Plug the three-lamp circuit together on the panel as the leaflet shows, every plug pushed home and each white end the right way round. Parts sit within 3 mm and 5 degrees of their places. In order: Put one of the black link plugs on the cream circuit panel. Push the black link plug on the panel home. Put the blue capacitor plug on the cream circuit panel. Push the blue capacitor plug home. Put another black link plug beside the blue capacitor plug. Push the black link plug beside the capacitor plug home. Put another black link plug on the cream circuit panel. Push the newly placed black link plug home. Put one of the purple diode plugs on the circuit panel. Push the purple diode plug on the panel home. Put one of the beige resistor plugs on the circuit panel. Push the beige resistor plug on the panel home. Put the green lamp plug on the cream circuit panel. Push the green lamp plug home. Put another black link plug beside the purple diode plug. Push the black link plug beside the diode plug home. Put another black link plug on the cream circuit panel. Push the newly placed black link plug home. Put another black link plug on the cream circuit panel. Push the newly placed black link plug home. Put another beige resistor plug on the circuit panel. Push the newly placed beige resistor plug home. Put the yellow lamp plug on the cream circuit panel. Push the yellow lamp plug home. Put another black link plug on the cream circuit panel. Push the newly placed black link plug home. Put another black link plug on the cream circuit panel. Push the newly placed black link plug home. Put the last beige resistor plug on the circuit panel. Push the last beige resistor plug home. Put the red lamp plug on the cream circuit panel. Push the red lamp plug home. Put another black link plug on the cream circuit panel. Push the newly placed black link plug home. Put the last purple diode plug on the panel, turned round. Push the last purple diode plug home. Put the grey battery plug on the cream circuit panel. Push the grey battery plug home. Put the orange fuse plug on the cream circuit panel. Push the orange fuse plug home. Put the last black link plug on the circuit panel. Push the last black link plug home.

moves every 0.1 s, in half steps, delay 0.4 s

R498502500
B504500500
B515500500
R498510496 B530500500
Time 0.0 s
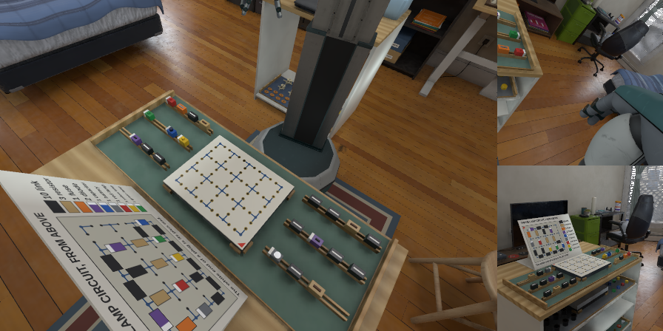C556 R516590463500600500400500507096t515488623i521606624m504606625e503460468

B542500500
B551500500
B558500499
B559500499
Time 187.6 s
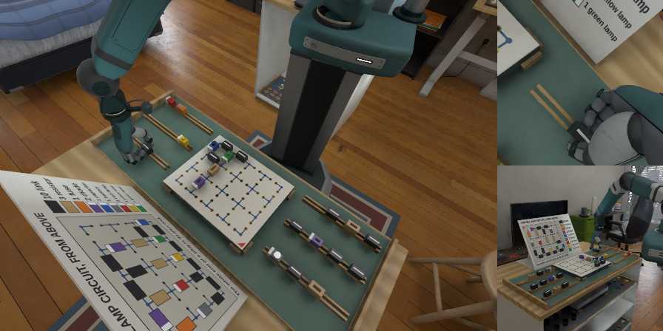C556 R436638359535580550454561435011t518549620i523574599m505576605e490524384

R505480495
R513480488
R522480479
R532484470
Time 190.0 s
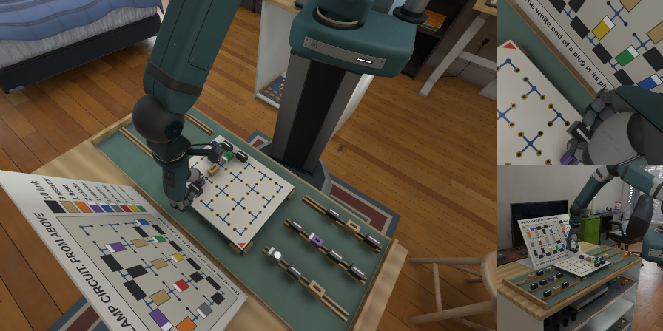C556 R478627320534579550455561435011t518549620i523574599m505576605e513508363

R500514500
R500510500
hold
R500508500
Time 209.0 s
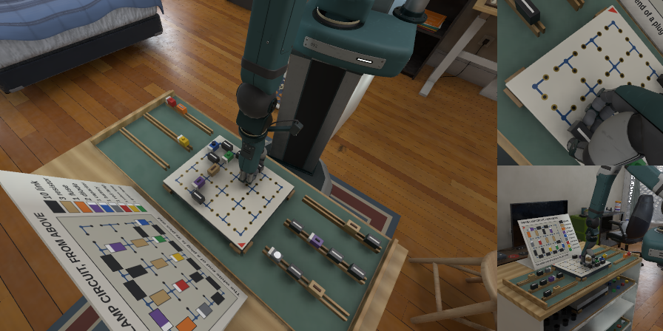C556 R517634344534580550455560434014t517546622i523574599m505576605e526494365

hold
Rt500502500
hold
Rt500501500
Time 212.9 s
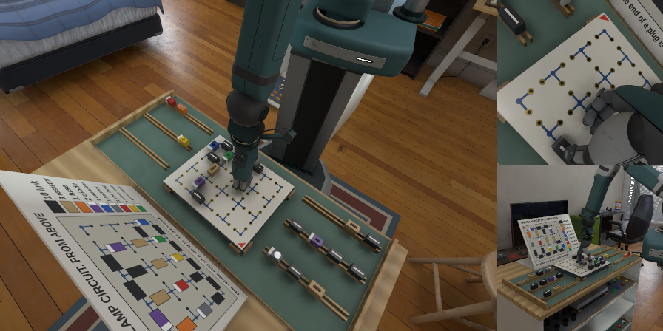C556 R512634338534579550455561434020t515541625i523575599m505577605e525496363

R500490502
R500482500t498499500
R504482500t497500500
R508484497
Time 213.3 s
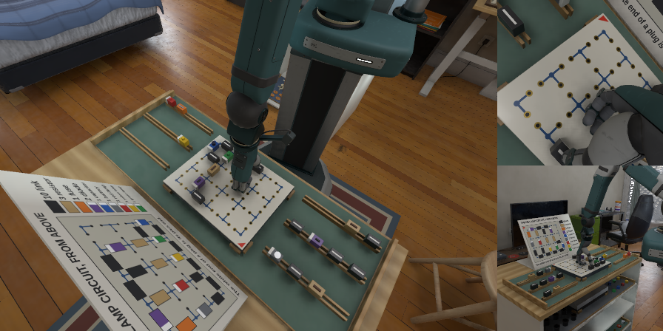C556 R512634338534580550455561434025t515536625i523575599m505577605e525496364

R512488486
R519490475
R528498464
R536504453
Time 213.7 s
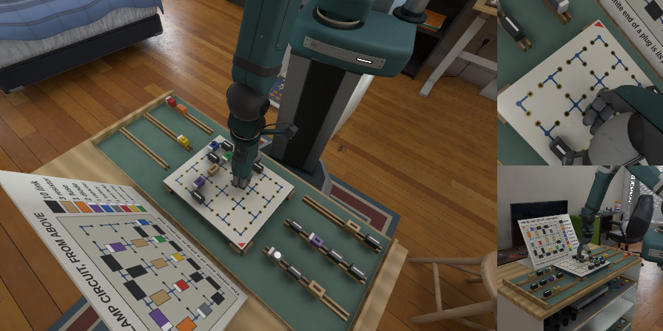C556 R513629338534580550455560434026t512534625i523575599m505577605e528491366

R542508446
R542508446
R541508444
R543508444
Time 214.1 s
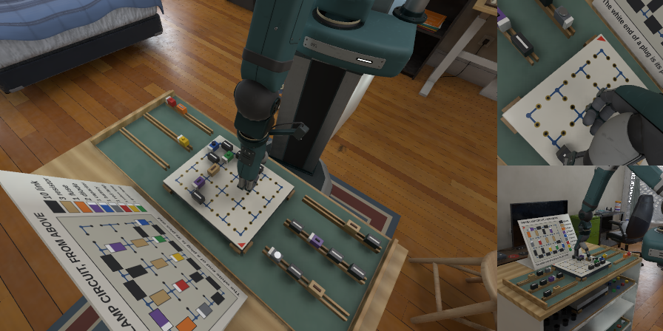C556 R518626331534580550455560434026t512535625i523575599m505577605e532491364

R543510444
R543510444
R540512449
R535516455
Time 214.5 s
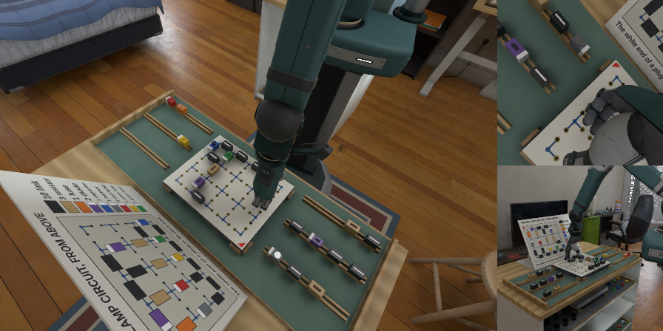C556 R527626319534580550455561434026t512535625i523575599m505577605e539494358

R526524466
R517530478
R509534489
R503534496
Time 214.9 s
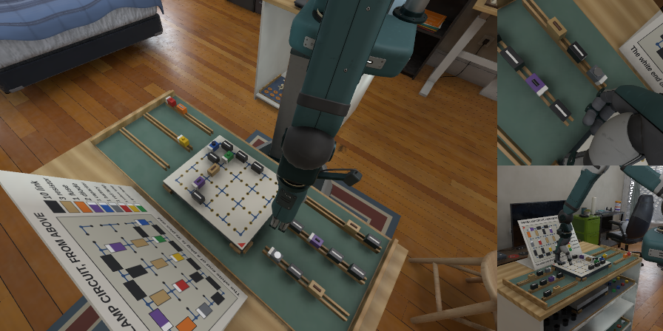C556 R537627306534580550455561434026t512535625i523575599m505577605e544498353

R502532500
R502526500500498500500
R500518500
R500512500
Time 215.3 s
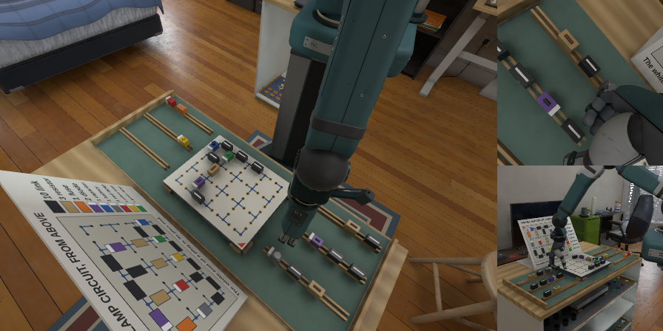C556 R540632303534580550455561434026t512535625i523575599m505577605e545503349

hold
hold
hold
R500508500
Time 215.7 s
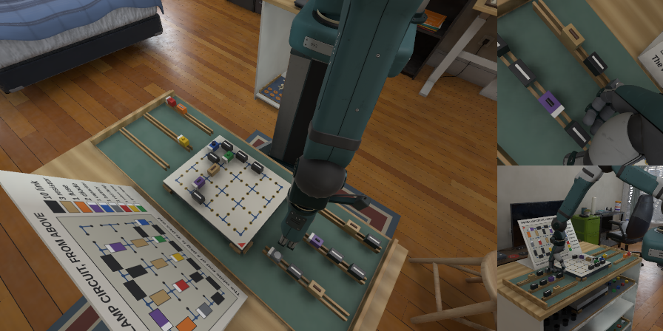C556 R540635303533579551456561434026t512535625i523575599m505577605e545505348

R500510502500502500500
R500514502
R500518502
R500522500
R500524500
R500522502
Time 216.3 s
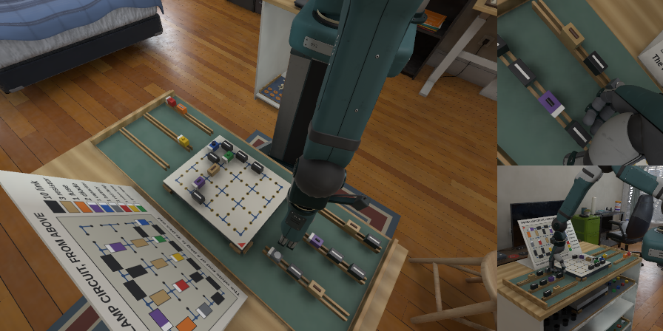C556 R540636303534580550455561434026t512535625i523575599m505577605e545505348

R500516502
R500512502
R502510502
R502508502
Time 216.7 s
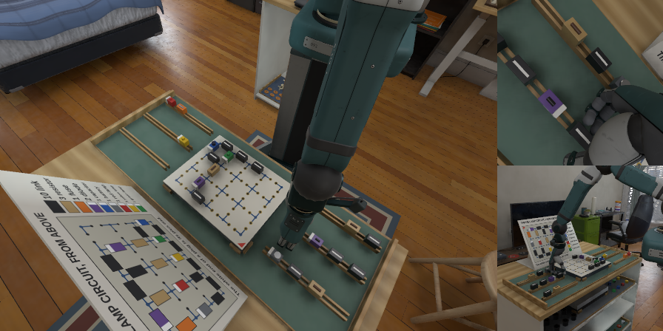C556 R540639303534579550455561434026t512535625i523575599m505577605e545507347

hold
hold
hold
Rt502507499
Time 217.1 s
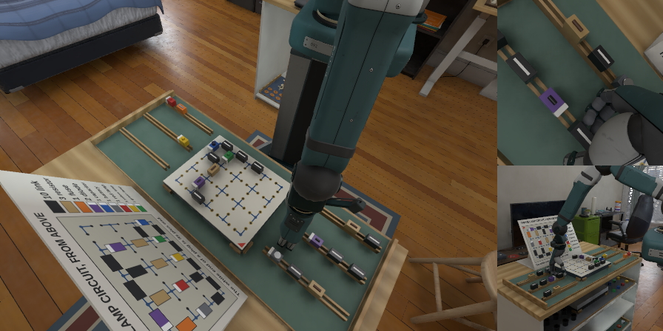C556 R541639304534580550455561434026t512535625i523575599m505577605e545508346

Rt504510497
Rt504510497
Rt504510497
Rt503510496
Rt503509496
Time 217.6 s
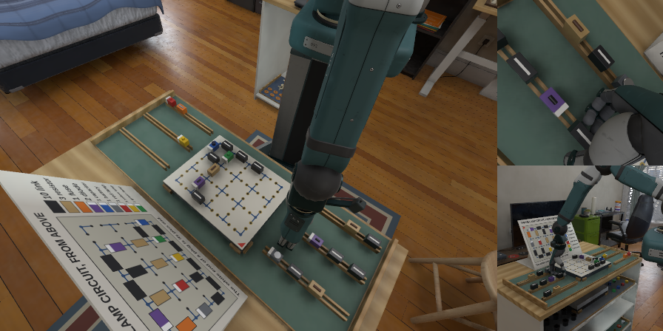C556 R541639304534580550455561434019t514542623i523575599m505577605e545507346

Rt502509495
Rt502509495m500499500
Rt502509495
hold
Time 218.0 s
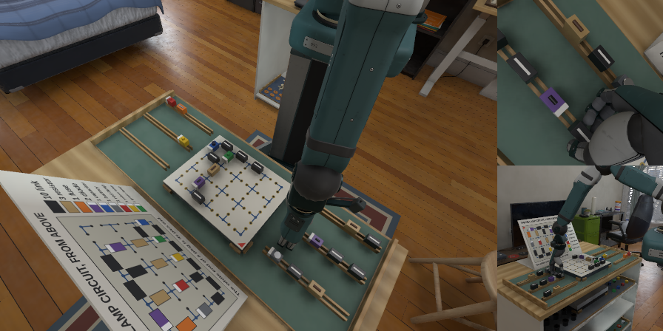C556 R541639304534580550455561434012t517550621i523575599m505577605e545508346

Rt503509495
hold
hold
hold
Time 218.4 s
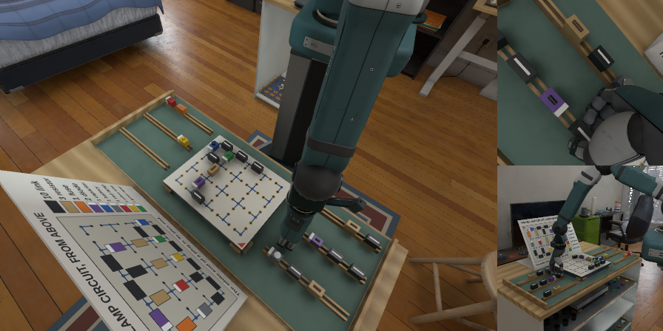C556 R541639304534580550455561434011t518551620i523576599m505578605e545507346

R500506500
R500504502
R500500502
R500496500
R500490500
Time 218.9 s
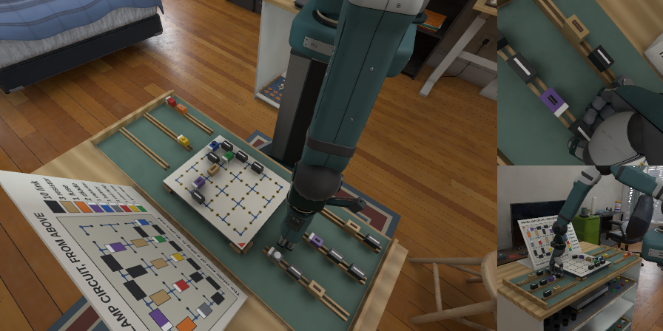C556 R541639304534580550455561434011t518551620i523577599m505578605e545507347

R500486500
R500484500
R498480500
R496478502500498500500t501509495
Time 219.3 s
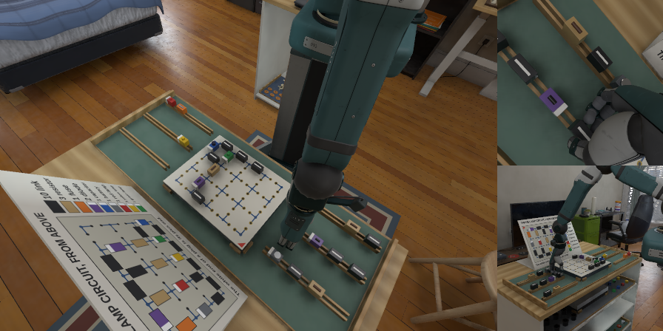C556 R541637304534580550455560434011t518551619i523577599m505578605e545505348

R494480503500496500500
R494482501500494500500
R490484501500490500500
R484488502500488500500
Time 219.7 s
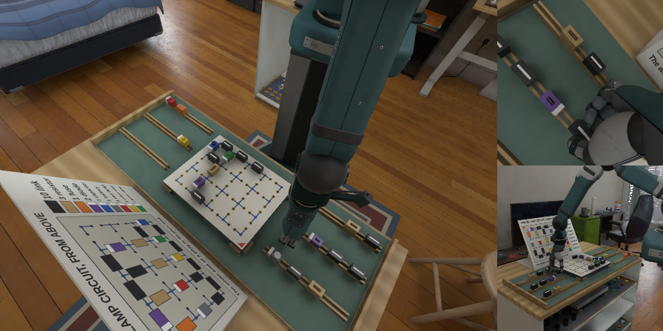C556 R540631304534580550455560434011t518551619i523577599m505578605e546501350

R478494505502484500500
R476498505502480500500
R472502505500476500500
R469506508500474500500
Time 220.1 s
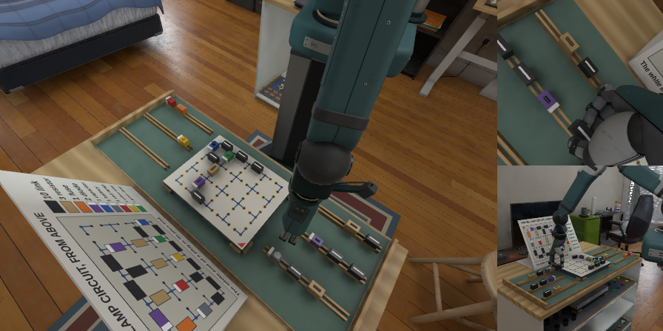C556 R538625304530580552460560431011t518551619i523577599m505578605e545498352

R465508510500472500500
R463508511500470500500
R461508513500468500500
R461508513500466500500
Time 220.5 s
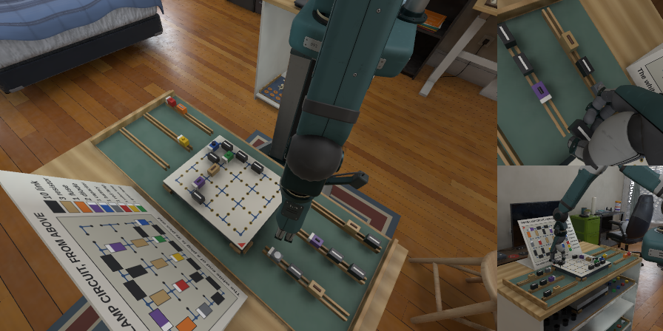C556 R531624306520579557473561425011t518551619i523577599m505578605e542498353

R461508513500466500500
R461508513500468500500
R461508511500468500500
R459506511500468500500
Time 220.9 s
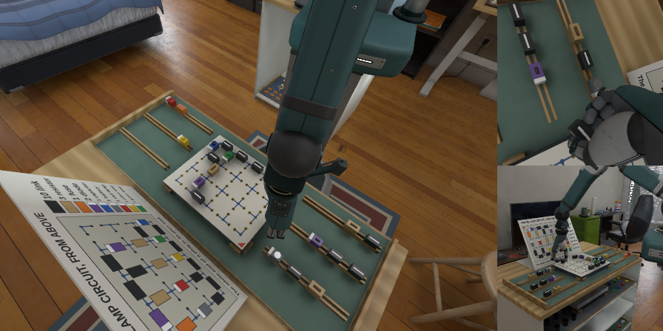C556 R524624309508580560489561421011t518551619i523577599m505578605e538498354

R459506513500468500500
R461508513500466500500
R461508511500466500500
R461508509500468500500
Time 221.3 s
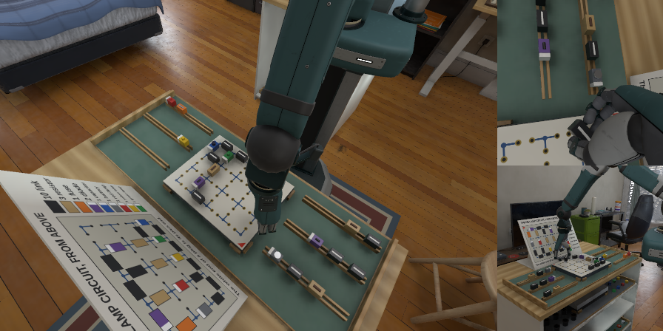C556 R513624312491580560512561421011t518551619i523577599m505578605e535499356

R461508511500468500500
R464508515500468500500
R462506515500468500500
R462506515500468500500
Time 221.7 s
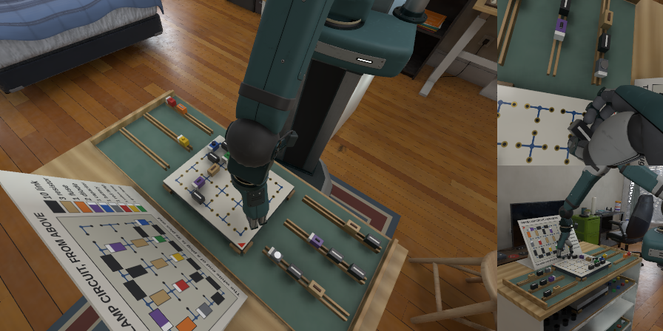C556 R505624314478580556529561426011t518551619i523577599m505578605e531500357

R464508515500470500500
R467510512500470500500
R469508510500474500500
R471508510500478500500
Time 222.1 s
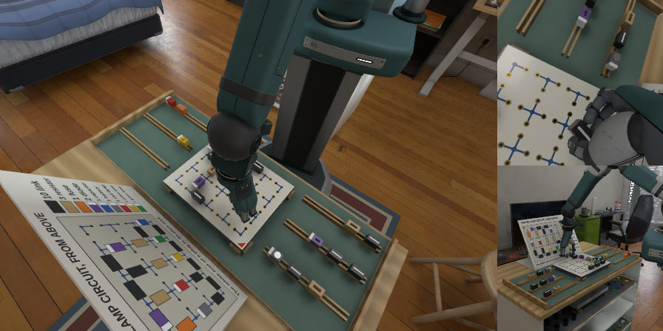C556 R496624316464580549547560435011t518551619i523577599m505578605e527500359

R477508507500480500500
R481508506500484500500
R485508506500488500500
R488510503500490500500
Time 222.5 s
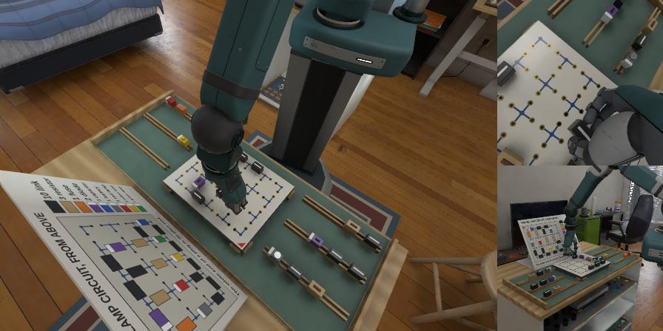C556 R488624319455580540559560447011t518551619i523577599m505578605e524501360

R494516501500494500500
R496524502500496500500
R496530502
R498534500
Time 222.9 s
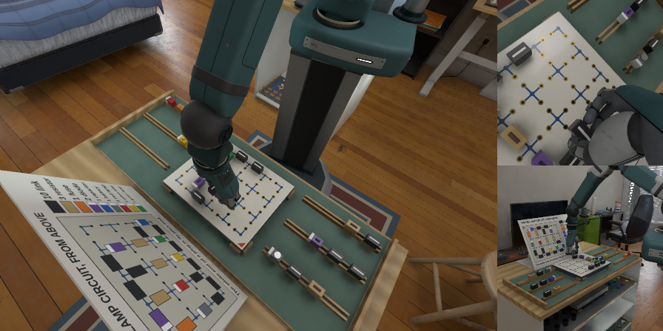C556 R483624320450580534566560455011t518551619i523577599m505578605e523501361

R500532500
R500528500
R500520500
R500514500
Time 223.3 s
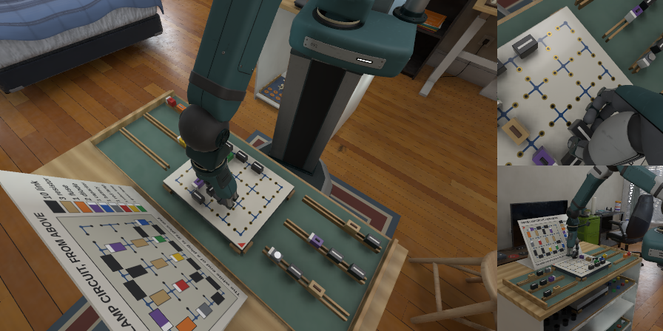C556 R483628320450580534566560456011t518551619i523577599m505578605e521504360

hold
hold
R502508500500498500500
R502508500500494500500
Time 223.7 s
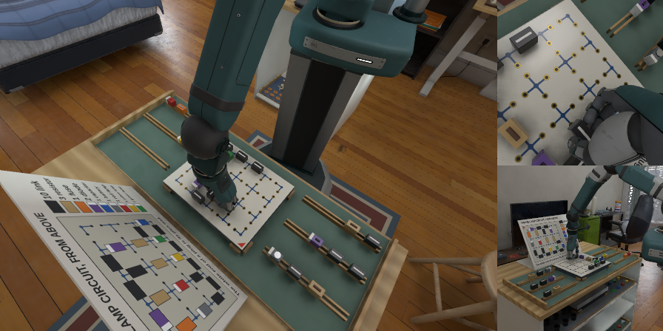C556 R483632320450580534566560456011t518551619i523577599m505578605e521506359

R502510500
R502512500500496500500
R502514500
R502514500
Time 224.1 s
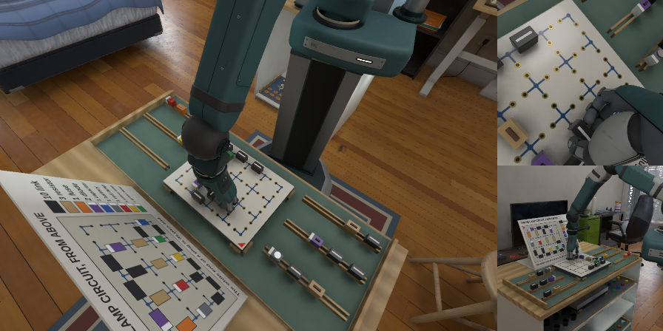C556 R483632320449580532567560458011t518551619i523577599m505578605e521506359

R500514500
R500514500
R500514500
R498514500
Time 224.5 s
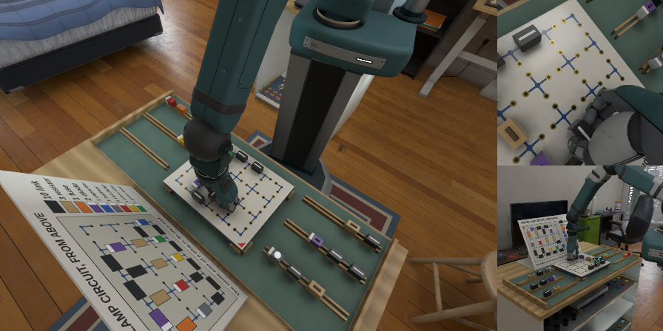C556 R483633320448580532568560458011t518551619i523577599m505578605e521507358

R498514500
hold
R500512502
hold
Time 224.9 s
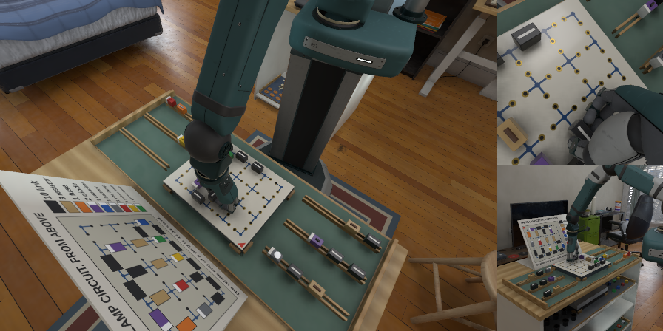C556 R483634320448580532568560458011t518551619i523577599m505578605e520507358

hold
Rt498490504i500499500m500499500
Rm500499500
Rt497490504i500501500m500501500
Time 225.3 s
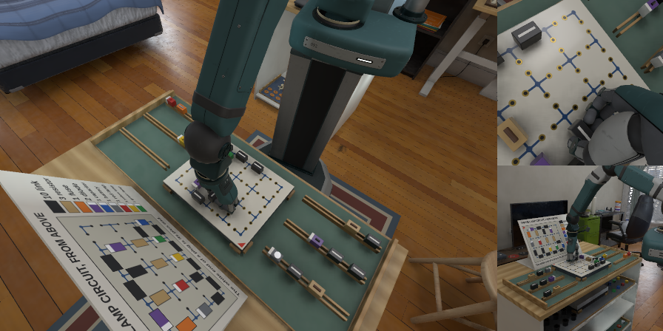C556 R483634320448580532568560458011t518551619i523577599m505578604e520508358

Rt498490503i500501500m500501500
Rt499495502
hold
hold
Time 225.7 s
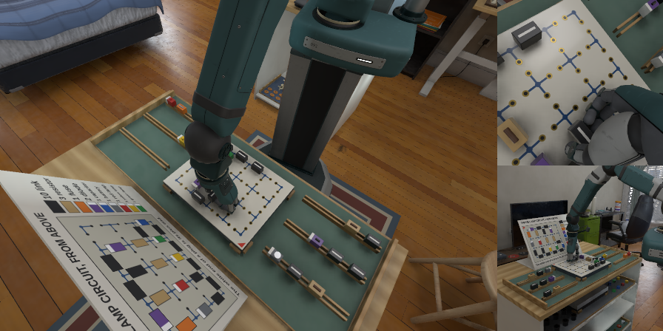C556 R483635320448580532568560458019t516542623i523576599m505577604e520508358

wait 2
R500506500
R500502500
R502498498t500501500
R502494498
R503492496t500501499
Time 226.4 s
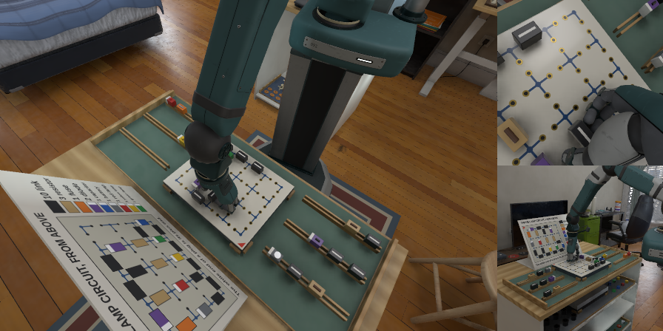C556 R483635320448580532568560458025t515537625i523577599m505577604e520508358

R507494493t500501499
R517500490
R523506487
R523508487
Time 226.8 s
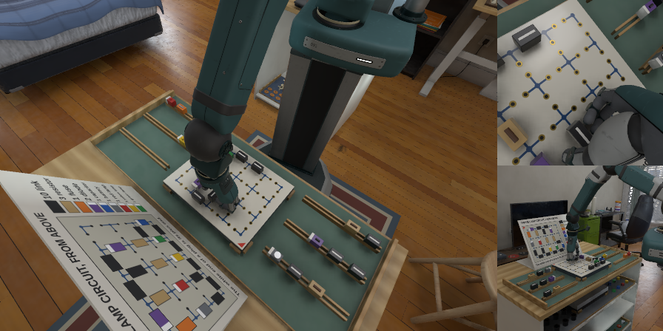C556 R483632320448580532568560458024t515538625i523577599m505578604e521506358

R517508490
R509510495
R504510500
R502512500
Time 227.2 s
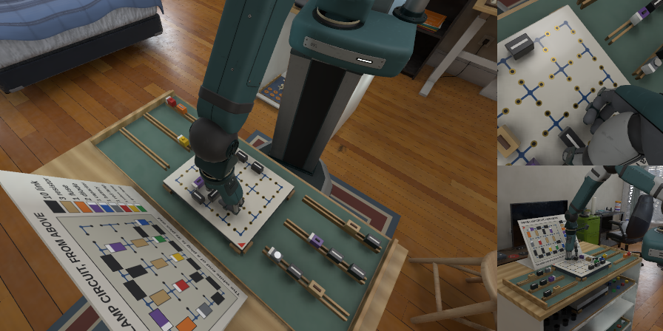C556 R488631317448580532568560458023t516539624i523577599m505578604e524505357

R500514500
R498516500
R498516500
R498514500
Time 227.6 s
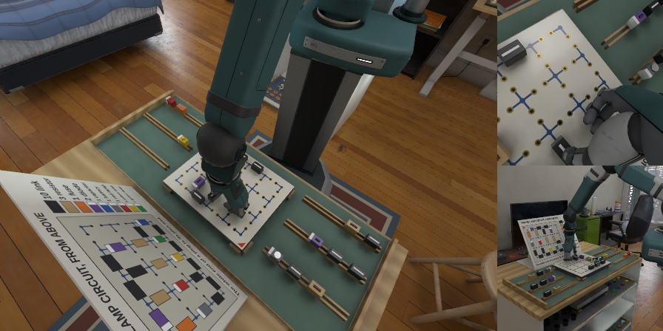C556 R489631316448580532568560458023t516539624i523577599m505578604e524505357

R498516498t499502500
R498518498t500506499
R498520500t501510498
R498520500t502513496
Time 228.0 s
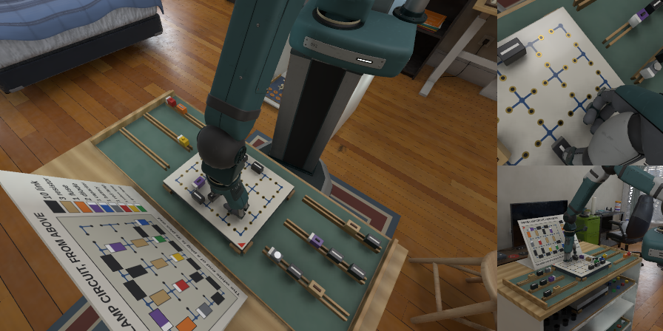C556 R489633316448580532568560458024t515538624i523577599m505578604e524506356

R500520500t502514495
R500518502t502511496
Rt501510496
Rt501509496
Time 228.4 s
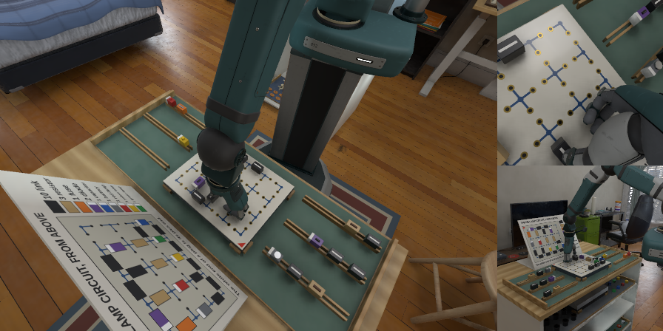C556 R489634316448580531568560458023t515540624i523577599m505578604e524508356

Rt501508496
Rt502509496
R502516500t502511495
Rt502507498
